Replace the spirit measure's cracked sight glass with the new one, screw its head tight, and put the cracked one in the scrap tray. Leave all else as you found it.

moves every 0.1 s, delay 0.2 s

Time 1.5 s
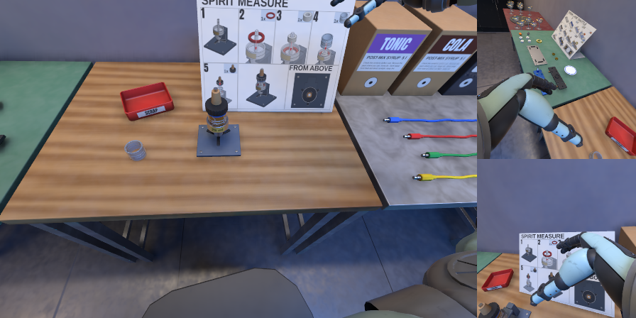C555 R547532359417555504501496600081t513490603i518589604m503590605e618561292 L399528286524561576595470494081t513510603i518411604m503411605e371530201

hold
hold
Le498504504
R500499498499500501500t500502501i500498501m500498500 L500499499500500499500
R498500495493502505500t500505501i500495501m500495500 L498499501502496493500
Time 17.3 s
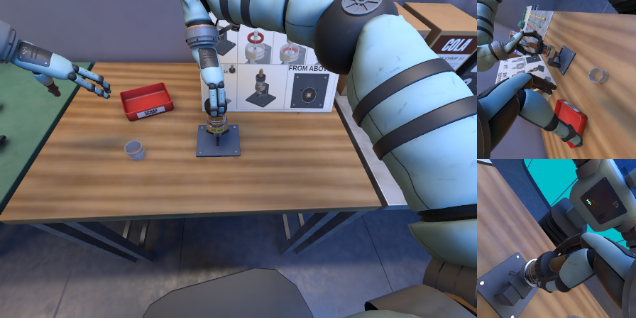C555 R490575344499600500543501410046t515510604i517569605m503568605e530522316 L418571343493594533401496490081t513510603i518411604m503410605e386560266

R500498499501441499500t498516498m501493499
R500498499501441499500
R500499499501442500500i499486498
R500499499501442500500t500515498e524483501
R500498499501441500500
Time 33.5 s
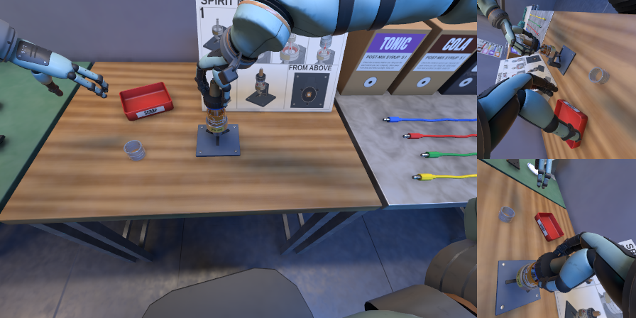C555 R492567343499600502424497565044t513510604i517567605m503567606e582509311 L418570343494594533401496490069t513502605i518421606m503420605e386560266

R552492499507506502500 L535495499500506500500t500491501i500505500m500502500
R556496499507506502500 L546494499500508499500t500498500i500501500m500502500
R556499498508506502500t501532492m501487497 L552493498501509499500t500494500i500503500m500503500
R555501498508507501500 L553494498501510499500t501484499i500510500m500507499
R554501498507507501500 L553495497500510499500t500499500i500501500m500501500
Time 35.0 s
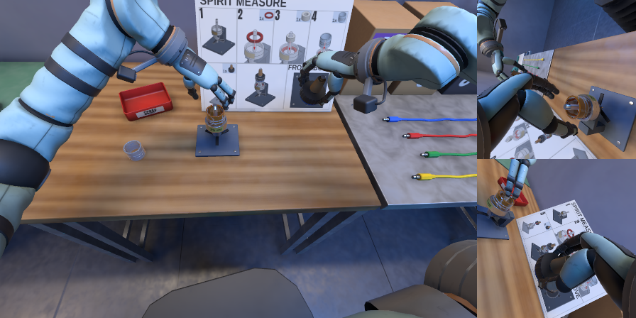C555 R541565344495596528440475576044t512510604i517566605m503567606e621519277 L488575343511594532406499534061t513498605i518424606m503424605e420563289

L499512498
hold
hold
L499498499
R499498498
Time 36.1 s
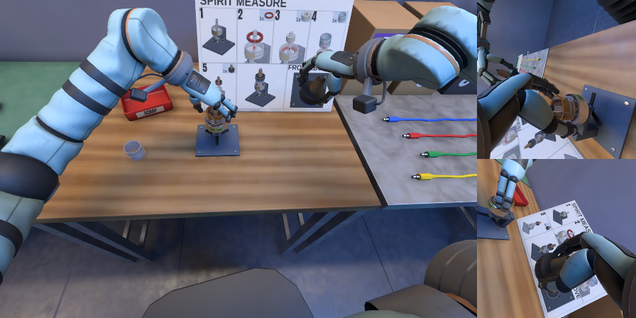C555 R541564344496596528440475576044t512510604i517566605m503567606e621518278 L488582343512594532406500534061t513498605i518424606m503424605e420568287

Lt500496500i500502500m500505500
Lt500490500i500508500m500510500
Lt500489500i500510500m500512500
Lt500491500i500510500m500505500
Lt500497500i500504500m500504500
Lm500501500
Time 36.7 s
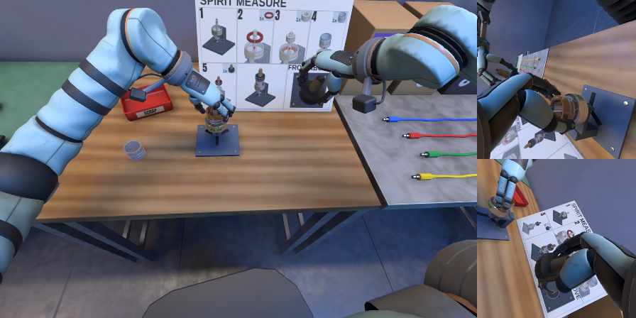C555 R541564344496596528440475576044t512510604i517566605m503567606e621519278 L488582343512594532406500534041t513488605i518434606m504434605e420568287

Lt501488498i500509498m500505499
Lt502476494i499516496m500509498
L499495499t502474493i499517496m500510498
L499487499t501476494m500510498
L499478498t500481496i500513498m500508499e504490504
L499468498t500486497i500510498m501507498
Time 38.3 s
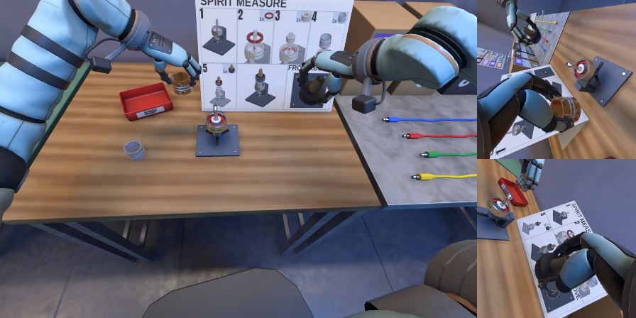C555 R541564344496596528440475576044t512510604i517566605m503567606e621519278 L465571358496594534401500489039t513487604i518436605m504436606e412561286

L469510520500481501500t501490499i500505499m500504499
L470512519501482501500
L471513519501482500500t501490499
L472514518501482500500
L473516518501482501500t500491499e500500500
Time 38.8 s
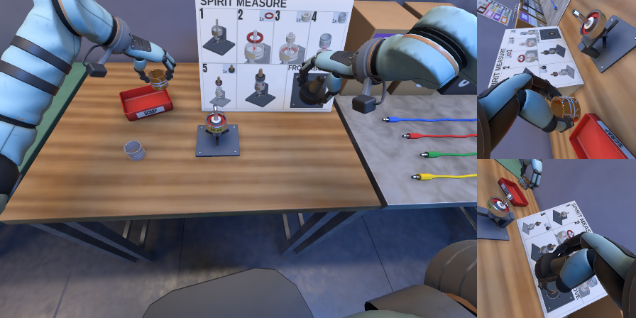C555 R541564344496596528440475576044t512510604i517566605m503567606e621519278 L448577370485594530411500455038t513487604i518437605m503436605e410563285

L473518518501482501500e500496501
L476520516501482500500t500492499e502499502
L481523512501482500500e503502501
L487522508500486500500i499504500e504504501
L494511503500493501500
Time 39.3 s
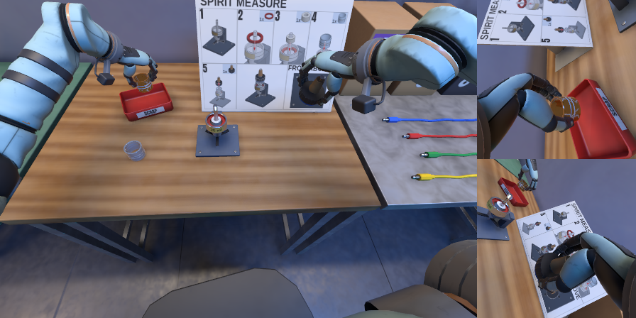C555 R541564344496596528440475576044t512510604i517566605m503567606e622519278 L434588379476594523431500427038t513487604i518437605m503436605e411563285

L499502499501498501500
Lt500493499
Lt500494499i500504499m500503499
Li500503499
hold
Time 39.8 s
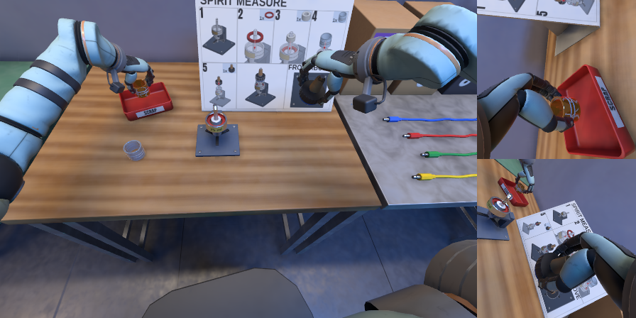C555 R541564343496596528440475576044t512510604i517566605m503567606e622519277 L431593381473594521439500421038t513487604i517436606m503436605e411564285

Lt500490499i500504499m500504499
L501498498t500487498i500507499m500505499
Lt500486498i500508499
Li500507499
Lt501488498
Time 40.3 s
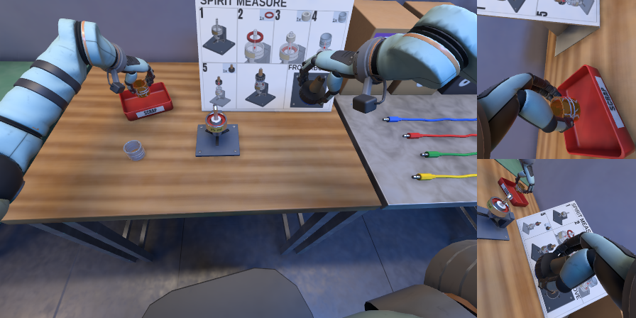C555 R541564343496596528440475576044t512510604i517566605m503567606e622519277 L432593381473594521439500421038t513487604i518437605m503436605e411564285

L499499499t501490499i500506500
L499507499i500505500
L498516500t501491499
L498519499t500492499i499504499m501504499
L499516499t500494499i499503499m501503499
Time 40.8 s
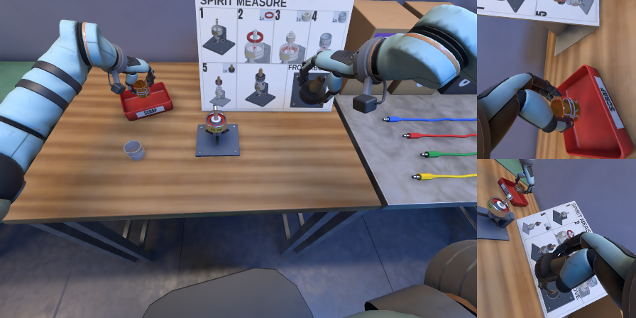C555 R541564343496596528440475576044t512510604i517566605m503567606e622519277 L431595381473594521439500421038t513487604i518437606m503436605e411566284

L499512498t500495499i500502499
L500509498t500494500i500503500
L500504498t500490499i500505499m500504499
Lt501485498i499508499m500505499
Lt501486498
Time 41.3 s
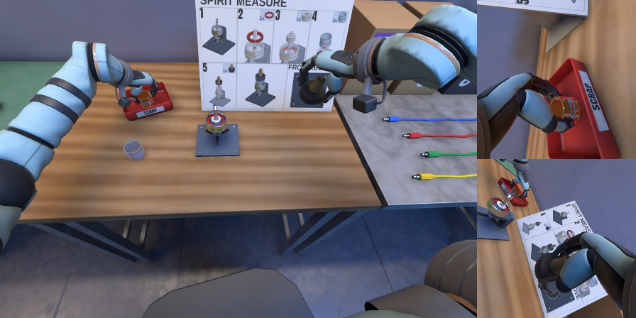C555 R541564343496596528440475576044t512510604i517566605m503567606e622518277 L431603381473594521439500421039t513487604i518437605m504436605e412569284

Lt501488498i500506499
Lt501490499i500505499m500505499
Rt501532491i500479495 Lt500496500i500502500m500502500
Lt500501500i499500500m500499500
Lt500501500i500499500
Lt500502500i500498500m500498500
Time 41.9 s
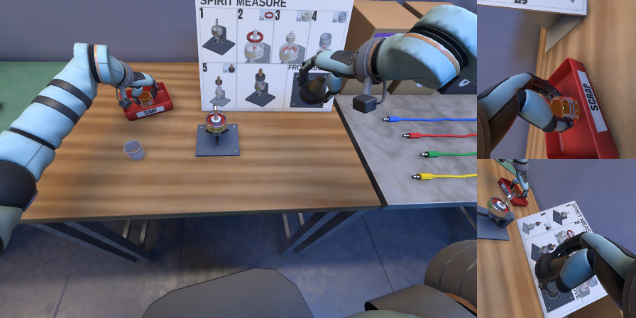C555 R541564343496596528440475576044t511510604i518566605m504567606e621519278 L431603381473594521439500421039t512488605i518436605m503435605e412569284

Lt500502500i500497500m500498500
Rt505532492 Lt500504500i500495500m500495500
Lt500509500i500490500m500490500
Li500491500
hold
hold
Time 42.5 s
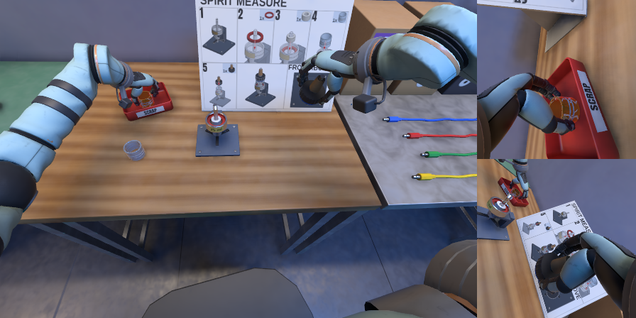C555 R541564343496596528440475576044t511510604i519566605m504567606e622519277 L431604381473594521439500421054t512495605i518428606m503427605e412569284

Li500499500
Lt501500500
hold
L500497499
Rt505533491 L500487499500501500500
L499474497500502500500
L500468488500507499500
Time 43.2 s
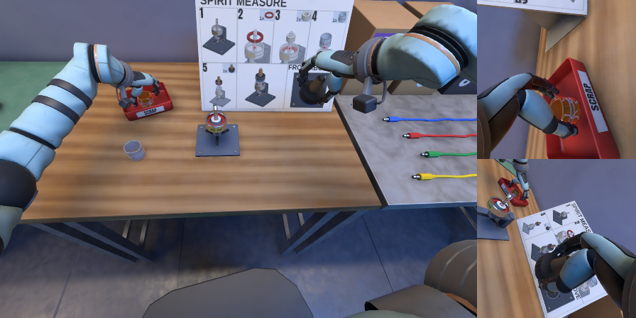C555 R541564343496596528440475576044t511510604i519566605m504567606e622518277 L431601381473594521438500421062t513498605i518424605m503424605e412568284

L500469476499514499500
L500476466499518500500
L500485459499519499500
L501492456499520499500
L502496456499520499500
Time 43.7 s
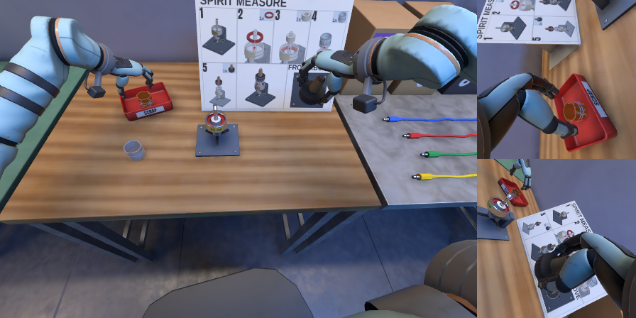C555 R541564343496596528440475576044t513510604i519566605m504567606e622519277 L432588368479594527420500439062t513498605i518424605m503424605e399565277

L502499456498519499500
L501502456498519499500
L501505456498519499500
L502508457498519499500
L502512464498518499500
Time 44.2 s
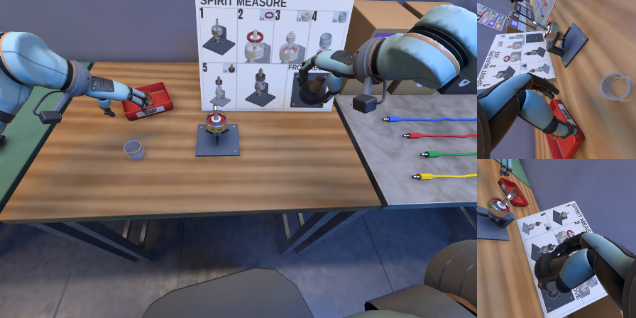C555 R541564344496596528440475576044t513510604i519566605m504567606e622519278 L434588345490594532404500472062t513498605i518424605m503424605e387569264

L501515472499515499500
R500499499 L500511483499509500500
hold
hold
hold
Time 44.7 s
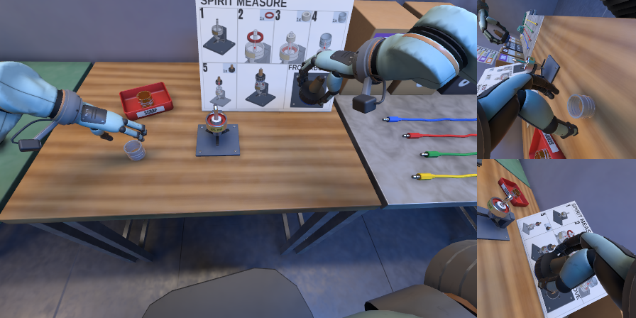C555 R541564344496596528440475576044t513510604i519566605m504567606e622519278 L435594333498595532400500493062t513498605i518424605m503424605e383572257

L502510498
L503521497
L502522497
L501517498
L500509499
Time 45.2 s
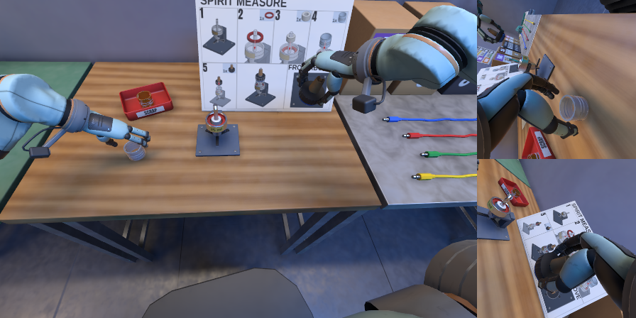C555 R541564344496596528440475576044t513510604i519566605m504567606e622519278 L436602332498595532400500493062t513498605i518424605m503424605e384576255

hold
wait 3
Lt500497500i500502500m500503500
Lt500492500i500508500m500508500
Lt500488500i500511500m500512500
Lt500498500i500501500m500501500
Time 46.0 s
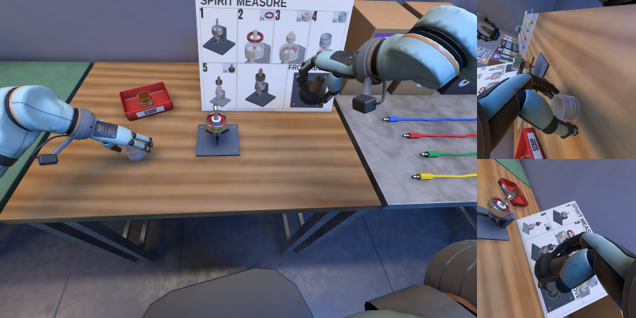C555 R541564344496596528440475576044t513510604i519566605m504567606e622519278 L436604332498595532400500493059t513497605i517425605m503425605e384577255

Lt500488499i500507499m500504499
Lt500498500i500504500m500504500
Lt500496500m500505500
Lt500493499i500505500m500501500
Lt501479496i500512498m500503499
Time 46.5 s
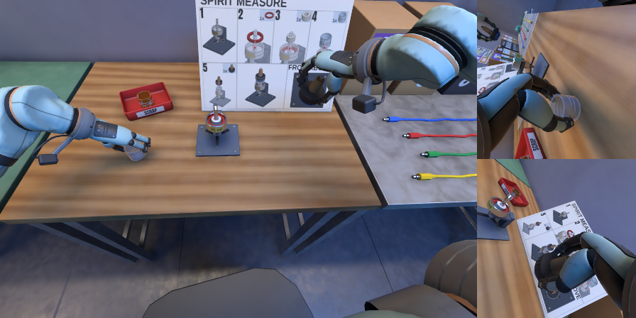C555 R541564344496596528440475576044t513510604i519566605m504567606e622519278 L436604332498595532400500493041t513487605i518434605m503434605e384577255

Lt502471492i500518496m500507498
L500497498t502476493i499516496m500507498
Rt505533491i498479495 L500486499500501500500t503478494m500508498
L501472499500503500500t502482496i499514497
L506461500500505500500t502485497i500512498m500506499e502484514
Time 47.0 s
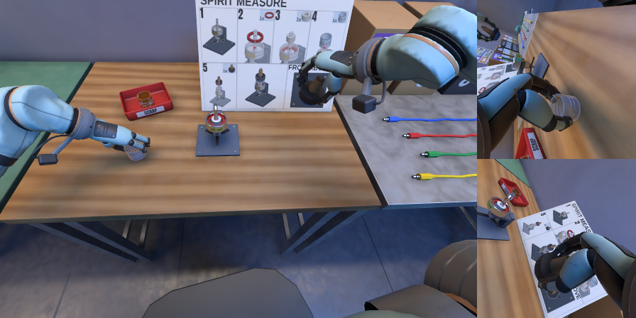C555 R541564344496596528440475576044t513510604i519566605m504567606e622519278 L436603332498595531400500493037t512484604i518434605m503435605e384575255

L512454501500507500500t501488498i500510499m501504500
L520454503500508499500t501491499i500507499m501503500
Rt501533491 L528457505500508499500t501493499i500506499m500502499
L535462506500509500500t501493499m500502499
L540467507500509500500t501492499
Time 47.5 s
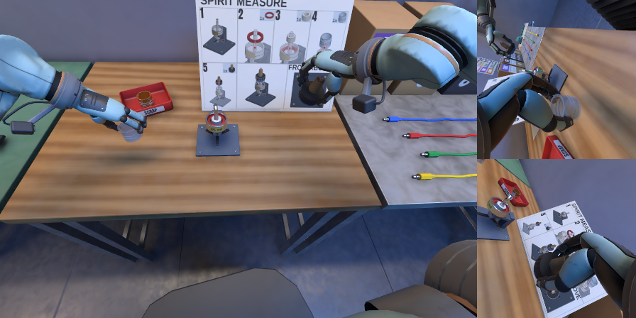C555 R541564344496596528440475576044t516510604i517566605m504566606e622519278 L443581334502595532400500505039t513486604i518435605m504435605e387564266

L543472507500508500500t501488498i499508499m500503500
Rt500533491m501488497 L545477507500508500500t501485498i499510499m500504500
L547482508501508499500t501484497
L549488509501508499500
L549496509501508500500t501487498
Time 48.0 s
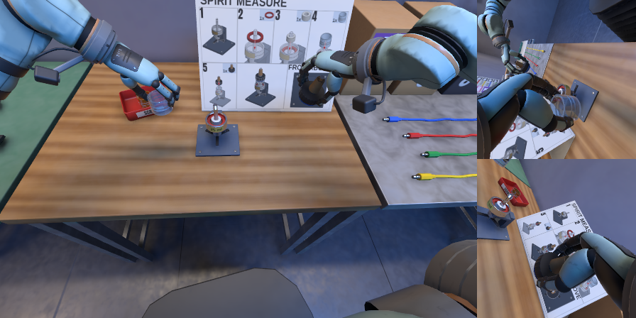C555 R541564343496596528440475576044t514510604i517566605m504566606e622519278 L466566338507595530402500521038t513485604i517435605m503435605e403553283

L545505508501508500500t501489498i500509499
L529518504501506499500t500490499i500508499m500503499
L511529500t500491499
Rt500533491 L501529499i500507499e503523497
L498522499t500491499
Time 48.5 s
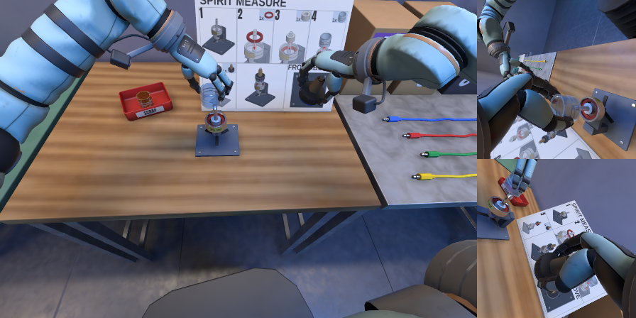C555 R541564343496596528440475576044t514510604i517566605m504566606e621518277 L488570343511595529406500534038t513486605i518435605m503435605e417554289

L499511498
Lt501490498
hold
hold
Lt501488498i500508499
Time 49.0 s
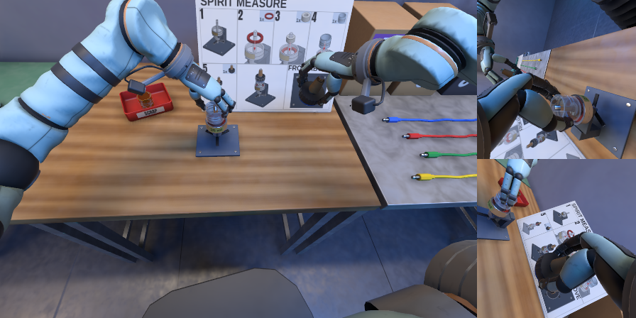C555 R541565344496596528440475576044t511510604i518566605m504567606e621519278 L488579343511595530406500534038t513486604i518435605m503435605e418560289

Lt501487498i500509499m501503499
L499498499m501504499
L499498499
hold
hold
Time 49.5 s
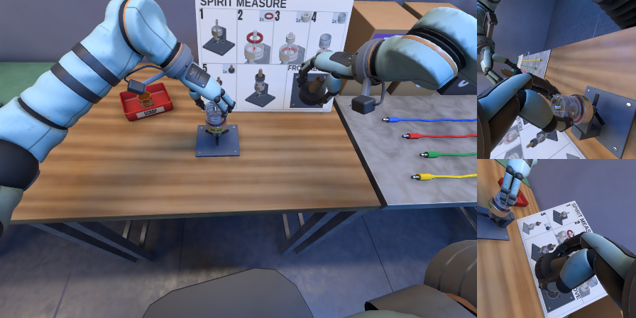C555 R541565344496596528440475576044t511510604i518566605m504567606e621519278 L488579343511595530406500534038t513486604i518435606m504435605e418560289

Rt504533492 L500500499498501500500
L500501500497501500500
L500502500498500500500
L500502499
L499502499
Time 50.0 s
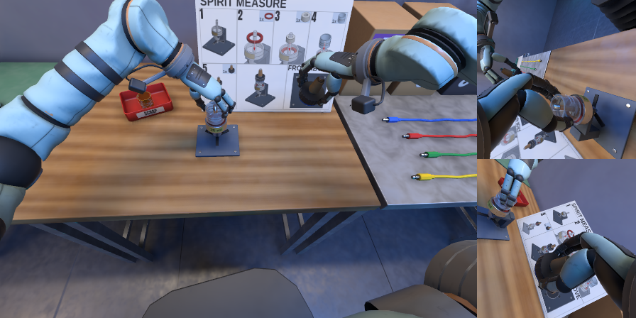C555 R541565344496596528440475576044t512510604i518566605m504567606e621519278 L489580343511596526406501535038t513486604i518435606m504435605e419559289

L499502499
L499503499t502488499i499508499
L499503498
L499501498
Lt501489498m500503499
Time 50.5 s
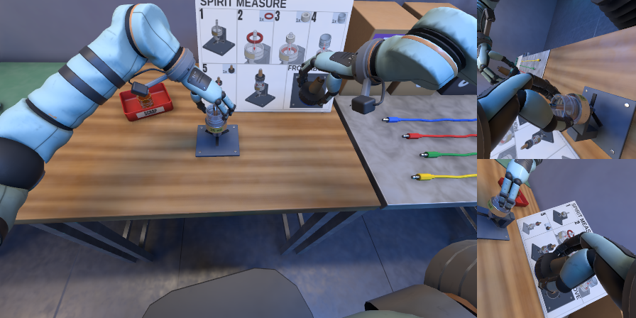C555 R541565344496596528440475576044t512510604i518566605m504567606e621519278 L489582343511596527406501535038t513486605i518435606m504435605e419560289

Lt501490499i499507499
Lt501491499m500502500
Lt500493499i500505499
Lt500498500i500502500m500501500
Lt500501500i500499500m500500499
Lt500501500i500499500m500499500
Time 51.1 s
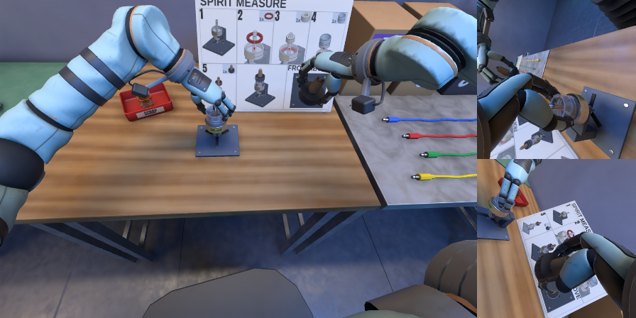C555 R541565344496596528440475576044t512510604i518566605m504567606e621519278 L488582344511596527406501535039t513486605i518435605m504435605e419561289

Lt500502500i500498500m500498500
Lt500502500i500498500m500497500
Lt500506500i500495500m500494500
Lt500510500i500491500m500490500
Lt500508500m500493501
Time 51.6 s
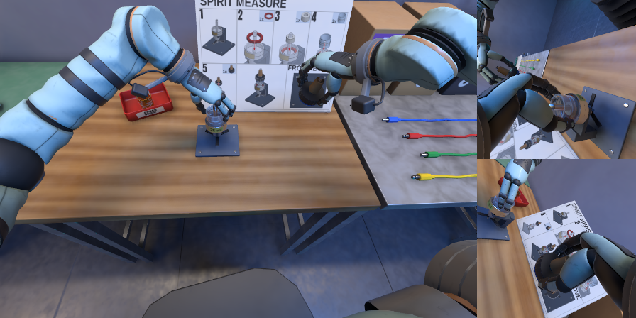C555 R541565344496596528440475576044t512510604i518566605m504567606e621519278 L488582343511596526406501535046t513490605i518431606m504431605e419561289

Lm500496500
hold
hold
L499496499
L499486499
L498476498
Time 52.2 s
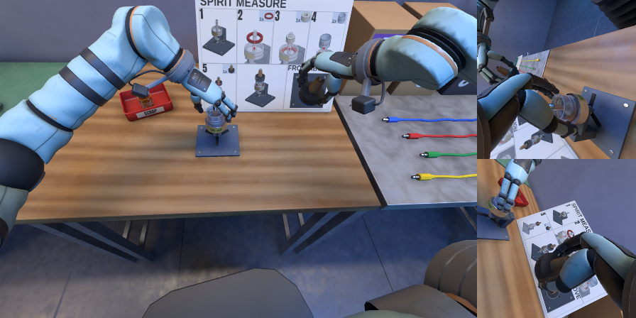C555 R541565344496596528440475576044t512510604i518566605m504567606e621519278 L488582344511596526406501535061t513498605i518423606m504424605e419560289

L489470498501498500500
R497498499 L478469498501495501500
R484497499498498500500 L464478498501493501500
R470496499496497499500 L453490499501492500500
R459496500495496498500 L448496500500491500500
